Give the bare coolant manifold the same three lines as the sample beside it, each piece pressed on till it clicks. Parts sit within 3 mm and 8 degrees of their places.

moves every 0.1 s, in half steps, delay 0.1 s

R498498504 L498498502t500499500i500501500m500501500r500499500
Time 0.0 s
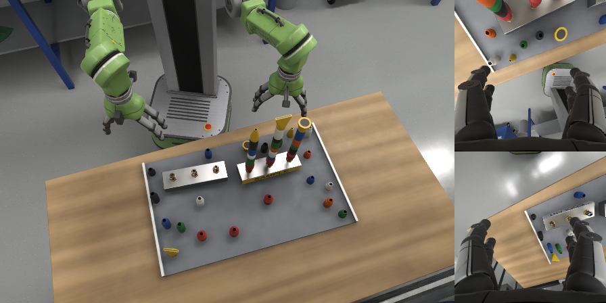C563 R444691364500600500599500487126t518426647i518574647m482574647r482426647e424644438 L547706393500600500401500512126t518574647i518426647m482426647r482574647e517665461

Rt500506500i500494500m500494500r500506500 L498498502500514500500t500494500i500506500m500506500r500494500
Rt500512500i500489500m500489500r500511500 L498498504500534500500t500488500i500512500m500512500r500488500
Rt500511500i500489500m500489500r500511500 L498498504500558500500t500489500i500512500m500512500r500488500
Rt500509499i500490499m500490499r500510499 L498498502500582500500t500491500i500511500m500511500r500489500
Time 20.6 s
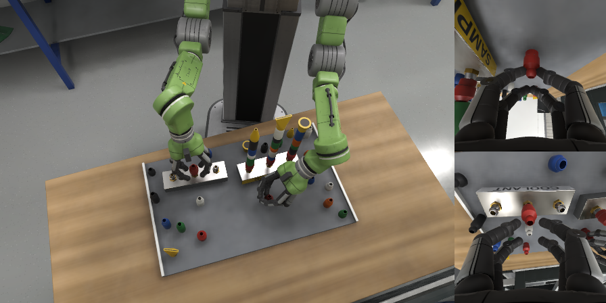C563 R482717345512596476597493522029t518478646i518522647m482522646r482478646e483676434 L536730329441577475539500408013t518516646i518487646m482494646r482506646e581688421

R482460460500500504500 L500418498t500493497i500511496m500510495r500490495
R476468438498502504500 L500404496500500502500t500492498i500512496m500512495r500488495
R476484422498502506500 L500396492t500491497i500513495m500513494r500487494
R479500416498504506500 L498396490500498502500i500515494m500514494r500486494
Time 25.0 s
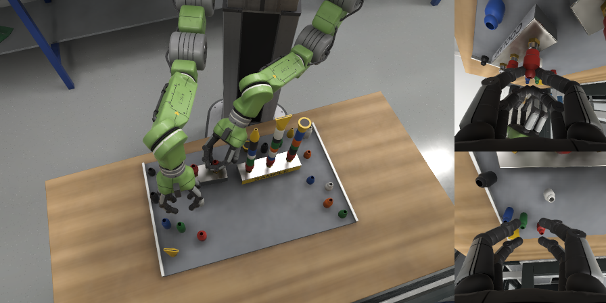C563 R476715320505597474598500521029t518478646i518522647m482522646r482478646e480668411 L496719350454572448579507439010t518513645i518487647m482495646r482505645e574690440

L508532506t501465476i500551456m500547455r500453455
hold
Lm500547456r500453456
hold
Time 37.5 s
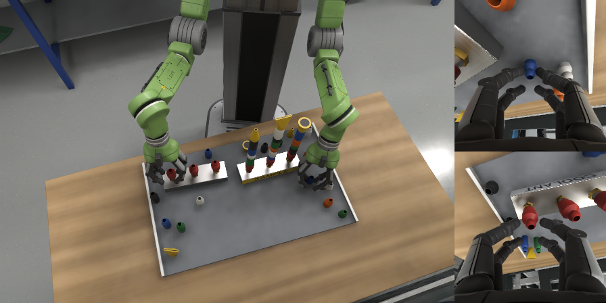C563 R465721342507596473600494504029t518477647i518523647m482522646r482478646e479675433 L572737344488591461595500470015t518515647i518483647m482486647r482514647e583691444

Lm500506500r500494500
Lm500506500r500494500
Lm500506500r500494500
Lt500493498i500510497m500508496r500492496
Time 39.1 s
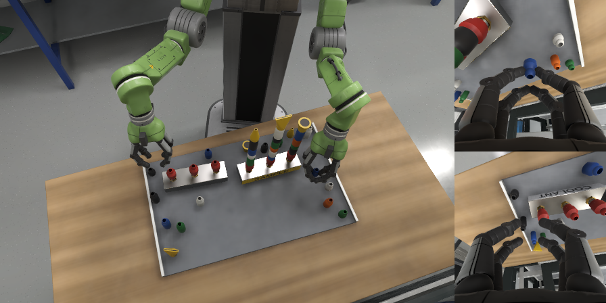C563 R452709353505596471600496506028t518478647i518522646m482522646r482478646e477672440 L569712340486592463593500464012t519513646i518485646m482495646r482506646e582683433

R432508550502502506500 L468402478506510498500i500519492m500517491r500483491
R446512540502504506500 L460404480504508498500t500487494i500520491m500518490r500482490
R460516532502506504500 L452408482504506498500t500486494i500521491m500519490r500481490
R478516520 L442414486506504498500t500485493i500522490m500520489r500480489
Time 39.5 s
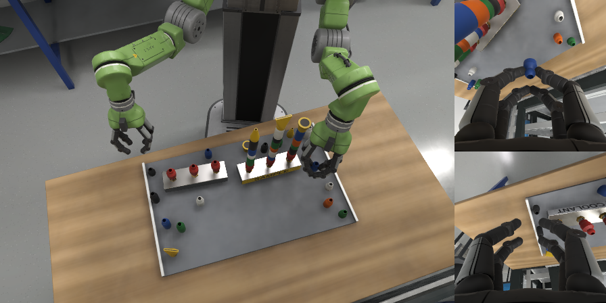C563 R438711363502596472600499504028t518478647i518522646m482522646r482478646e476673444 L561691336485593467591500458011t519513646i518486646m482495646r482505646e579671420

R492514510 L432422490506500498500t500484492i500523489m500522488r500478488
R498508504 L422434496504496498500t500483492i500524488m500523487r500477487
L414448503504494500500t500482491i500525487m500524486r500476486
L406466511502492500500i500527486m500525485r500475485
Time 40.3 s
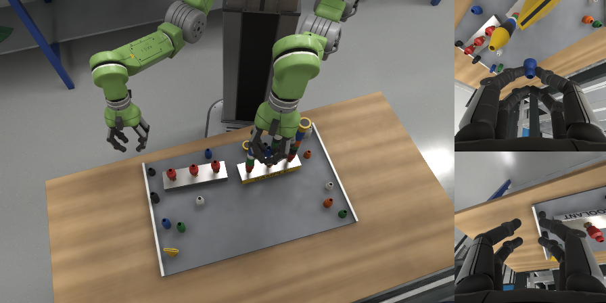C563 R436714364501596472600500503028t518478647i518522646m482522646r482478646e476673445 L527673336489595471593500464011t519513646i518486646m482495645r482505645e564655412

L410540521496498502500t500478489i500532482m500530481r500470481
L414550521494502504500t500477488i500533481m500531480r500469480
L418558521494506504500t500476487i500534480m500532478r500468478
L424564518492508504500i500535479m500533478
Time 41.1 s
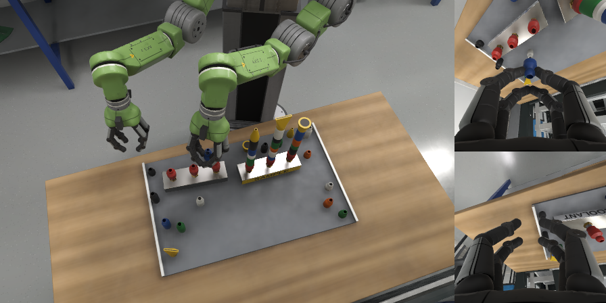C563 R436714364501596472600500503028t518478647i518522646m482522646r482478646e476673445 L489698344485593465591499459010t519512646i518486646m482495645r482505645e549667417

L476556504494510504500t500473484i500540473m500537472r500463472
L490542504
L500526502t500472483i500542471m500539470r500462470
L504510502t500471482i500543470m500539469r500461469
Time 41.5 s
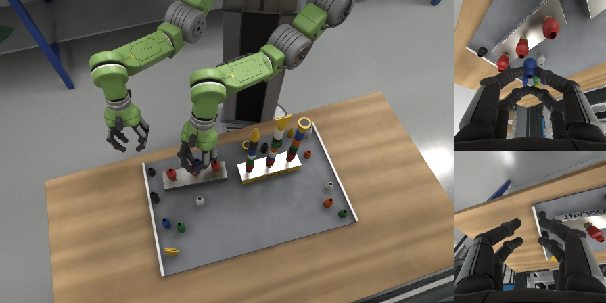C563 R436714364501596472600500503028t518478647i518522646m482522646r482478646e476673445 L484709344482592464589500454010t519512645i518486646m482495645r482505645e550671419

Lt500476487i500537477m500534476r500466476
L502498500t500482491i500529484m500526484r500474484
L502498500t499484493i500528486m500524486r500475486
Lm500525485
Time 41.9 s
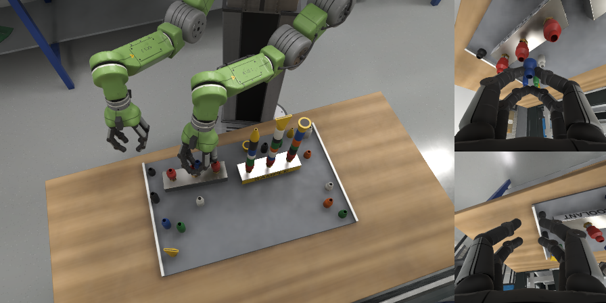C563 R436714364501596472600500503028t518478647i518522646m482522646r482478646e476673445 L484710344482591464589500454010t519512645i518486646m482495645r482505645e550671419

Lt500483492r500475485
L502498502
hold
hold
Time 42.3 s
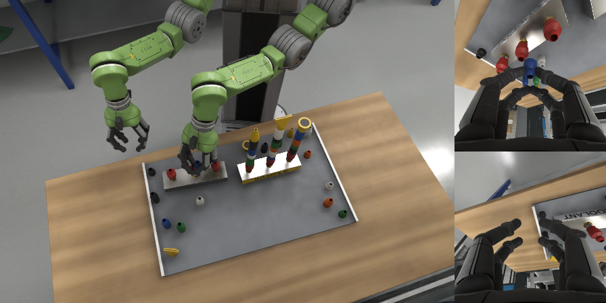C563 R436714364501596472600500503028t518478647i518522646m482522646r482478646e476673445 L484710344482591464589500454010t519512646i518486646m482495645r482505646e550672419

hold
hold
R504498502 L504498502
hold
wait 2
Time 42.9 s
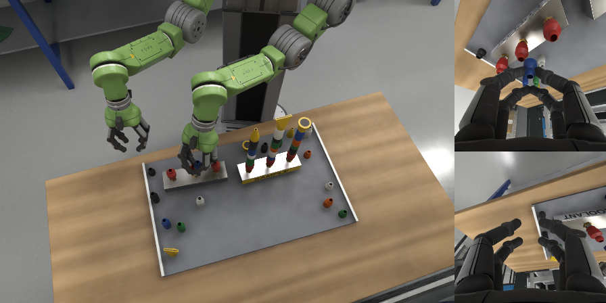C563 R436714364501596472600500503028t518478647i518522646m482522646r482478646e476673445 L484710344482591464589500454010t519512646i518486646m482495645r482505646e550672419

L492502506502500500500
L482506508
L482510508502500500500
L488512508
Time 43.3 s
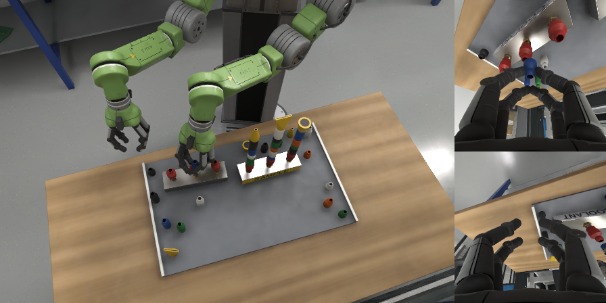C563 R436714364501596472600500503028t518478647i518522646m482522646r482478646e476673445 L481712345482592465589500454010t519512646i518486646m482495645r482505646e548671418

L494510506
L500510504
L504514502
L506518502
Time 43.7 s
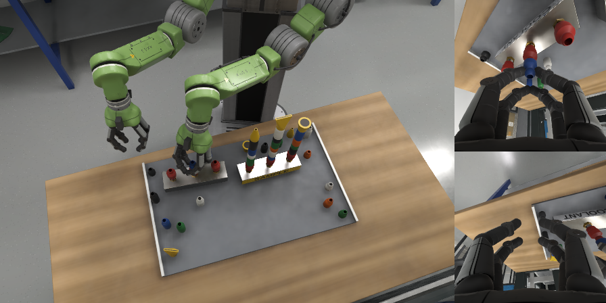C563 R436714364501596472600500503028t518478647i518522646m482522646r482478646e476673445 L480714346482592465589500454010t519512646i518486646m482495645r482505646e548671418

L506518502
L506520502t500480491i500530484m500527483r500472483
L506524504t500477488i500535479m500532478r500467478
L508528504t500473485i500540474m500536473r500463473
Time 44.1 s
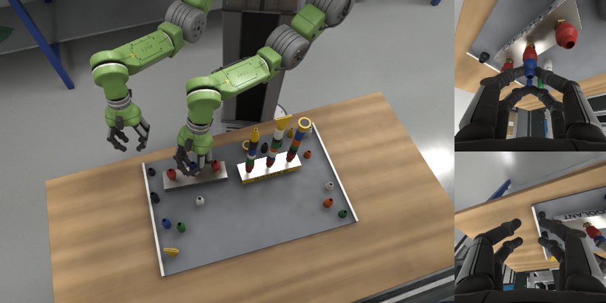C563 R437713365501596472600500503028t518478647i518522646m482522646r482478646e476673445 L480716346481592465589501454010t518512646i518486646m482495645r482505646e548672419

Lt500469481i500543470m500540468r500459468
L508528504t500467478i500547465m500543462r500456462
Lt500464474i500550459m500546456r500454456
hold
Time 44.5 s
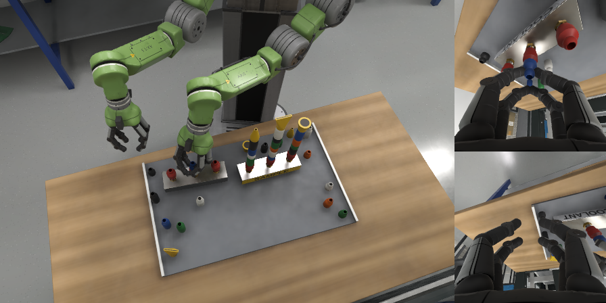C563 R436714365501596472600500503028t518478647i518522646m482522646r482478646e476673444 L480716346480592465589502454009t518511645i518485646m482495645r482504645e548672419

Lt501465476
Lr500454457
L508522502t501474485i500540475m500537473r500464473
L506510500t500492496i500514495m500512494r500488494
L502498500t500501500i500500501m500499500r500500501
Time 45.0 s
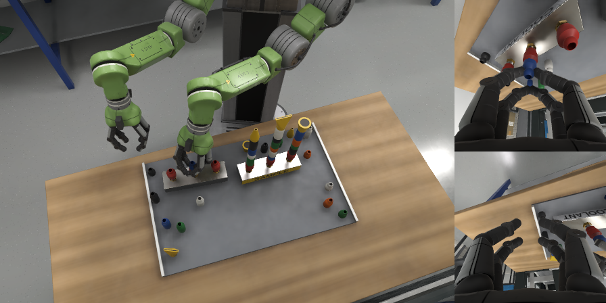C563 R436714365501596472600500503028t518478647i518522646m482522646r482478646e476674444 L480716346480592465589502454009t518510644i518485646m482495645r482505645e548672418

L502496500t500501500i500499500r500501500
Lt500501500i500499500m500499500r500501500
Lt500501499i500498499m500499499r500502499
Lt500507501i500495500m500493500r500508500
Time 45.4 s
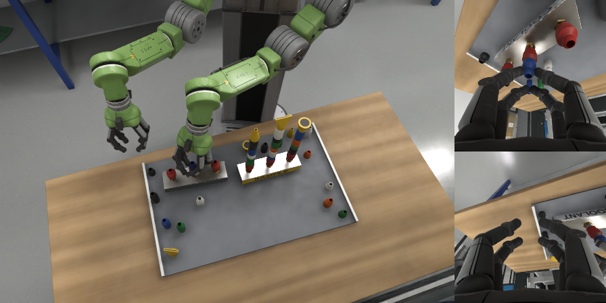C563 R436714364501596472600500503028t518478647i518522646m482522646r482478646e476673445 L480716345482592466589501454014t518513645i518482647m482493646r482507646e548672418

Lt500510501i500492500m500487500r500513500
Lm500487501r500513501
Lt500503501i500498500
Li500502500
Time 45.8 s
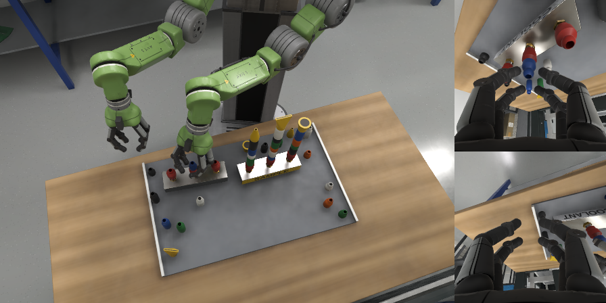C563 R436714364501596472600500503028t518478647i518522646m482522646r482478646e476673445 L480716345482592465589500454031t518522646i518475646m482481646r482519646e548672419

L502494502
R502496502 L502488502
R504486502500502500500 L502480502
R510472502502502500500 L502472500
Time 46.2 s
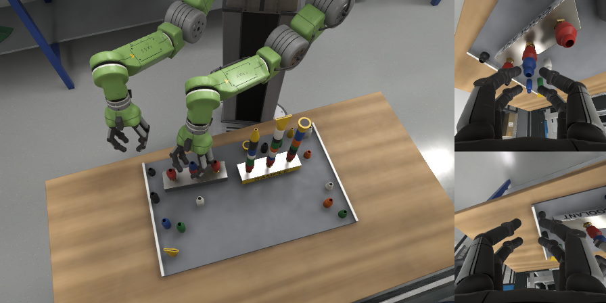C563 R436713364501596472600500503028t518478647i518522646m482522646r482478646e476673445 L480715345482592465589500454028t518522646i518478646m482479646r482521647e548672418

R522456500506504500500 L504456488
R538444498510506500500 L510444472502502498500
R560438498512506502500e506474480 L520440448502504498500
R580440498514504500500e510482478 L532440430502506500500
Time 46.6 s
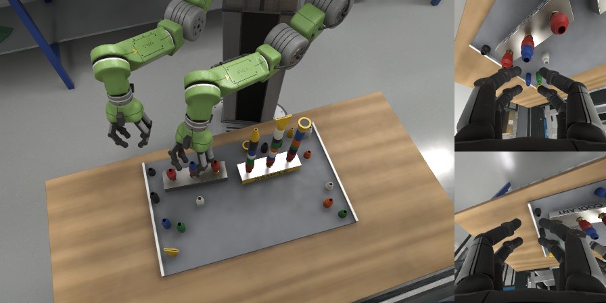C563 R442703364500597477600500499028t518478647i518522646m482522646r482478646e477668442 L481705341482592466588500453028t518522646i518478646m482479646r482521647e546665413

R596450495512498500500 L548448424502508500500
R604464495508492500500e518484492 L562456426502510498500e514474450
R608480501504486498500e522494500 L578468436500512500500e528488460
R608490503502482498500e522500506 L590478449500514500500e540498472
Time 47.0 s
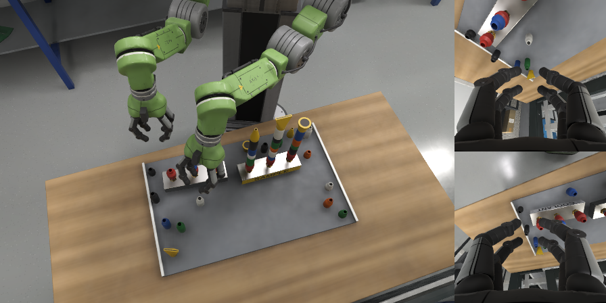C563 R459695363499599484600501500028t518478647i518522646m482522646r482478646e480666441 L490696326481593468586500449028t518522646i518478646m482479646r482521647e547660405

R608498505500480498500e520506510 L598488465498514500500e548508486
R608510507496478498500e510504504 L604498475498512500500e552518494
R608518509494476498500 L606508485498510502500
R606524511492476496500 L606514491498510502500
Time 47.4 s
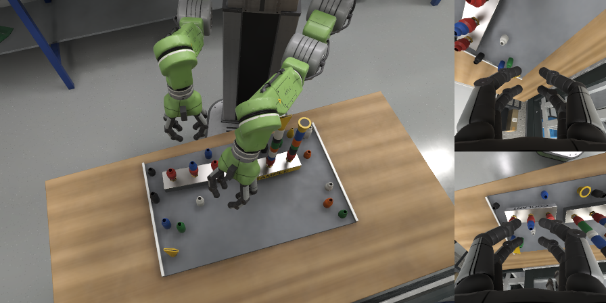C563 R485695364502599483599500517028t518478647i518522646m482522646r482478646e485668444 L513693317477593470580500440028t518522646i518478646m482479646r482521647e561663401

R602530511490476496500 L606522497500510500500
R600536513490476496500 L606524501500510500500
R598540515488478494500 L604528503498508500500
R594542515488478492500 L602532505498506500500
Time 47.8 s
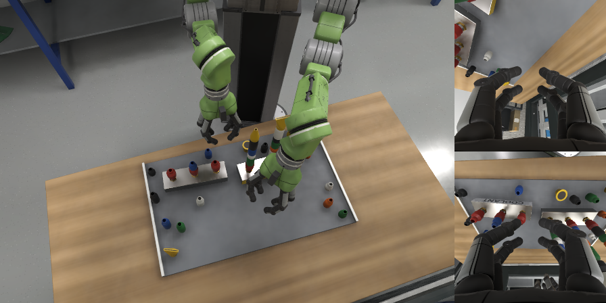C563 R507702366507597477594501534028t518478647i518522646m482522646r482478646e488677448 L536698316474592471575500434028t518522646i518478646m482479646r482521647e572669405

R592548517488478492500 L600534505500506500500
R590552519488480492500 L598536505500506500500
R584554519488482492500 L598540505500506500500
R574552520488484492500 L596544507498506500500
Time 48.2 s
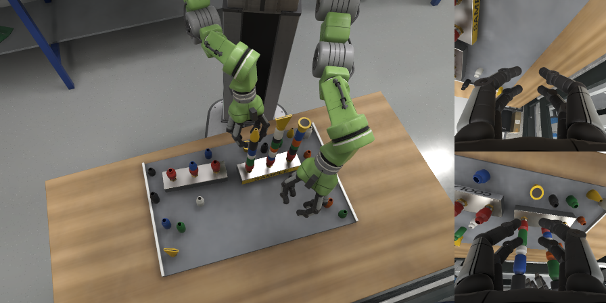C563 R527713369515594471588500547028t518478647i518522646m482522646r482478646e488684452 L557706317472592472572500430028t518522646i518478646m482479646r482521647e581673408

R558548518490488492500 L594546507
R544542514492492494500 L594546503500504500500
R526530510 L590550503
R512520506 L584550501500502498500
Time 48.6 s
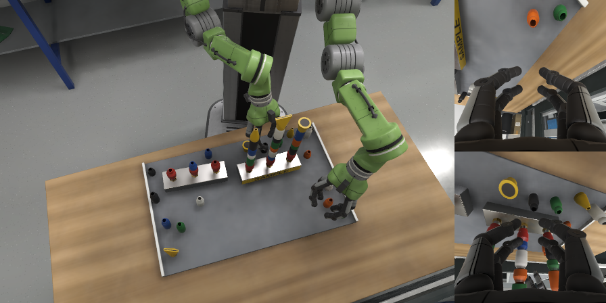C563 R539723372521592466584501554028t518478647i518522646m482522646r482478646e487688455 L578716317470591473569501427028t518522646i518478646m482479646r482521647e589676409

R504510502498500498500 L568548502500502498500
L550540500
L530532502
L514518502498500498500
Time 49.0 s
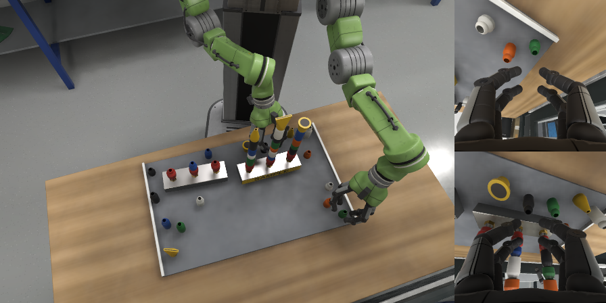C563 R541725372522591466584500554028t518478647i518522646m482522646r482478646e487689456 L592726317470591473568501426028t518522646i518478646m482479646r482521647e593678409

L504508504
L500502504
hold
hold
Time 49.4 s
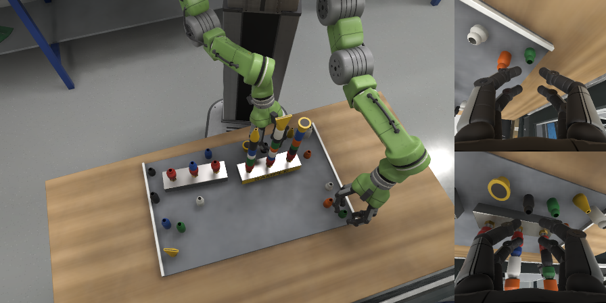C563 R541725372522591466584500554028t518478647i518522646m482522646r482478646e487689456 L593728317470591473568500426028t518522646i518478646m482479646r482521647e594679409

hold
hold
R496500502 L496498502
L494498502
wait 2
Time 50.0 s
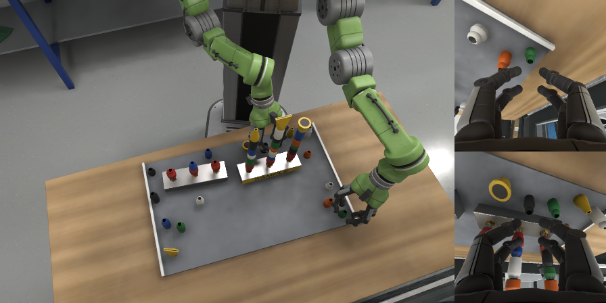C563 R540725372522591466584500554028t518478647i518522646m482522646r482478646e487689456 L592728317470591473568500426028t518522646i518478646m482479646r482521647e593679409

R498500502
R496510502
R496524502500498498500
R498534502
R498536502500500500500t500503500i500498500m500498500r500502500
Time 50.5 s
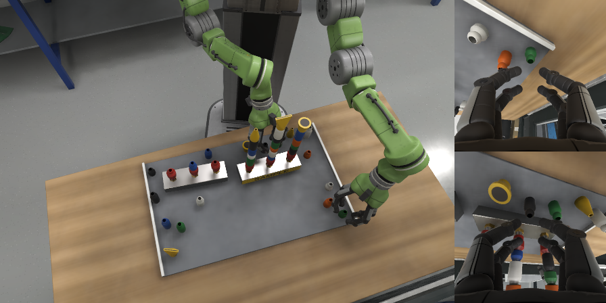C563 R540728372523591466584500555028t518478647i518522646m482522646r482478646e486690457 L592728317470591473568500426028t518522646i518478646m482479646r482521647e593679409

R498528502t500505500i500495500m500496500r500504500
R498520502t500505500
R498510502t500505500i500495500m500496500r500504500
Rt500505500i500495500m500496500r500504500
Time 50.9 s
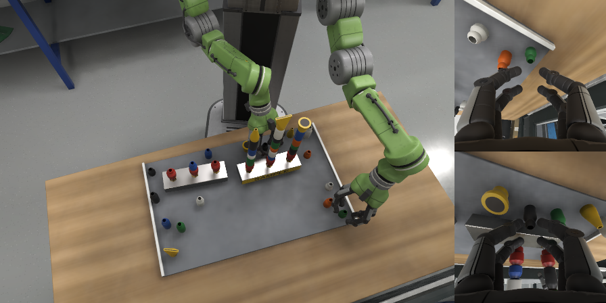C563 R540734372522591466584500554019t518483647i518518646m482518646r482482646e486691458 L592728317470591473568500426028t518522646i518478646m482479646r482521647e593679409

Rt500505500i500495500m500496500r500504500
Rt500499500i500501500m500496500r500504500
Rm500496500r500504500
Rt500499499m500496500r500504500
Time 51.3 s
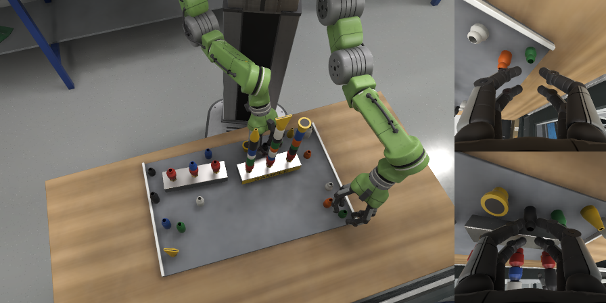C563 R540734372522591466584500554017t518484647i518517647m482514646r482486646e486691458 L592728317470591473568500426028t518522646i518478646m482479646r482521647e593679409

Rm500496500r500504500
Rm500496500r500504500
Rm500496500r500504500
Rm500496500r500504500
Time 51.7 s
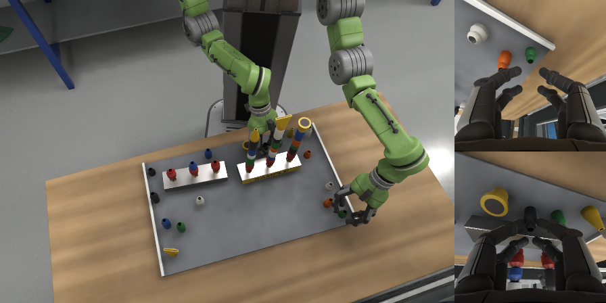C563 R540734372522591466584500554018t518484646i518518647m482509646r482491646e486691458 L592728317470591473568500426028t518522646i518478646m482479646r482521647e593679409

Rm500495500r500504500
Rt500508497i500488496m500490495r500510495
Rt500523488i500466482m500470480r500530480
Rt500530483i500458473m500461470r500539470
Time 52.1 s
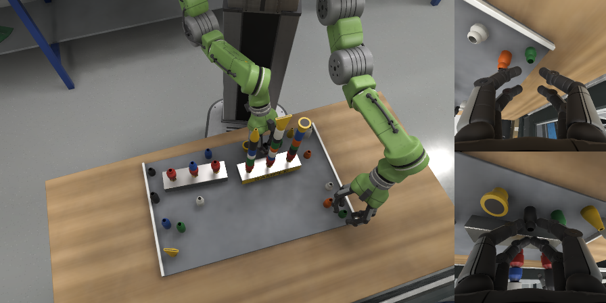C563 R540734372522591466584500554013t518486646i518515646m482506646r482494646e486691458 L592728317470591473568500426028t518522646i518478646m482479646r482521647e593679409

Rt500526486i500463477m500465474r500536474
Ri500462476m500465474
Rt500519490i500469482m500471481r500529481
R498498502t500515493i500474487m500477486r500524486
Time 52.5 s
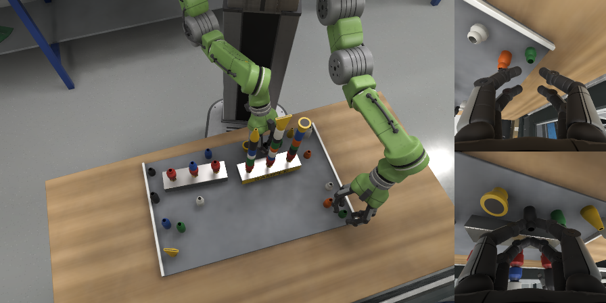C563 R540734372522591466584500554010t518488645i518514646m482504645r482495645e486691458 L592728317470591473568500426028t518522646i518478646m482479646r482521647e593679409

R500490502
R498480502m500476486
R494460500
R488440498
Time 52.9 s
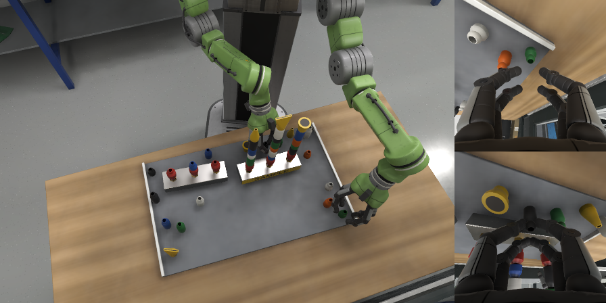C563 R539731372522591466584500555011t518488645i518514646m482505645r482495645e486690457 L592728317470591473568500426028t518522646i518478646m482479646r482521647e593679409

R470422492500504500500t500518492i500472485m500474484r500527484
R452416486502506500500t500522489i500467481m500469479r500531479
R436420480502508502500t500525486i500462476m500464474r500536474
R424430478502510502500t500528483i500458471m500461469r500540469
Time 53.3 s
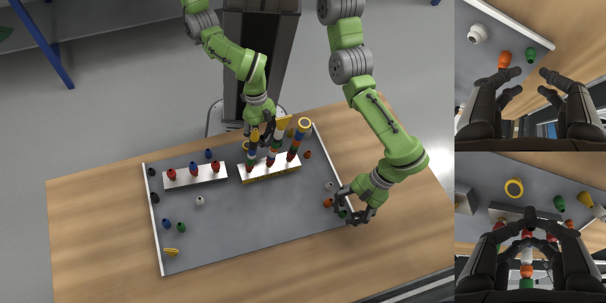C563 R532715370522591466585499552010t518488645i518514646m482505645r482495645e487686455 L592728317470591473568500426028t518522646i518478646m482479646r482521647e593679409

R414440475502514502500t500531480i500454465m500457463r500543463
R410448473502514502500t500533478i500452462m500456460r500544460
R406454471502514502500i500451460m500455458r500545459
R404462469502516502500t500533478i500451459r500545458
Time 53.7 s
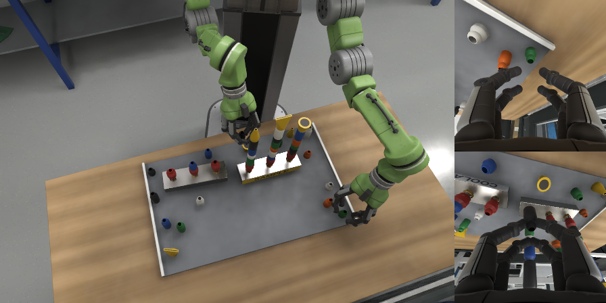C563 R516704365519592465589499545009t518489644i518514646m482504645r482496645e487683452 L592728317470591473568500426028t518522646i518478646m482479646r482521647e593679409

R404468465500516502500
R402476463500516502500
R402484461500516502500
R404492457500516502500
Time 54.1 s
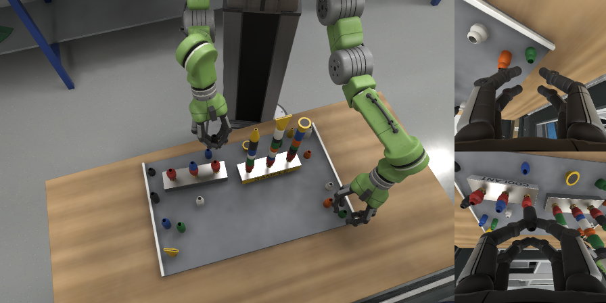C563 R495697357515592464594499535009t518489644i518514646m482504645r482496645e485679446 L592728317470591473568500426028t518522646i518478646m482479646r482521647e593679409

R408508455498514502500
R418524457496512500500 L500498502
R438538466496510500500
R460542476
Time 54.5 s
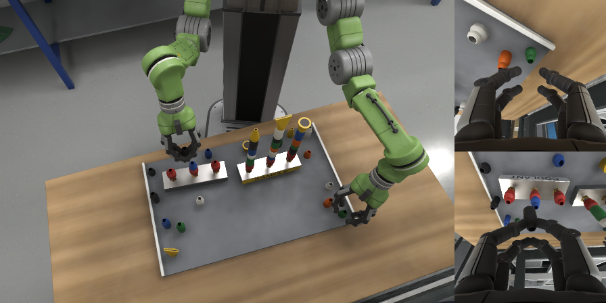C563 R474700346511592462597499525009t518489644i518514646m482504645r482496645e480679436 L592728317470591473568500427028t518522646i518478646m482479646r482521647e593679409

R480536488
R494526498498502502500
R500512502t501530481i500452462m500457462r500543462
R500504502t501525486i499458470m500462470r500538470
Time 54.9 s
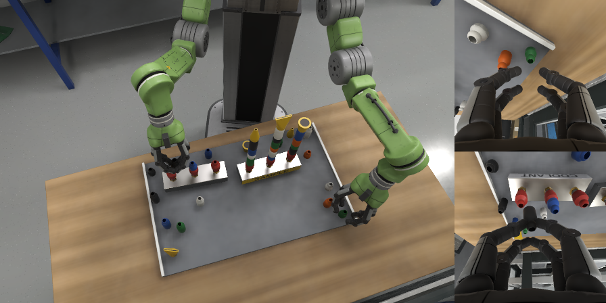C563 R470707344510592461597499523009t518489644i518514646m482504645r482496645e480682437 L592728317470591473568500427028t518522646i518478646m482479646r482521647e593679409

R500500502498500500500t501519490i499464478m500468478r500531478
Rt500513494i499472485m500476485r500524485
Ri499473486m500476486r500523486
Rt500514494i499473486r500524486
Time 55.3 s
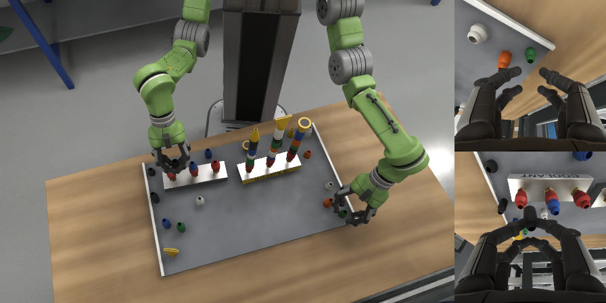C563 R470707344509591460597500523010t519488645i518514646m482505645r482495645e480682437 L592728317470591473568500426028t518522646i518478646m482479646r482521647e593679409

hold
hold
R486502498500500496500
R474506496502500492500
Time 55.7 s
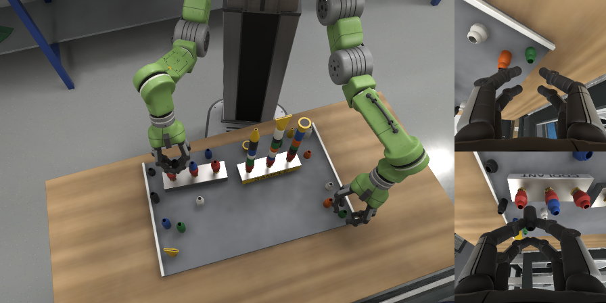C563 R470707344510591460597500523011t519487645i518514646m482505645r482495645e480682437 L592728317470591473568500426028t518522646i518478646m482479646r482521647e593679409

R474510496502500492500
R480512498
R488512502500500498500
R498510502
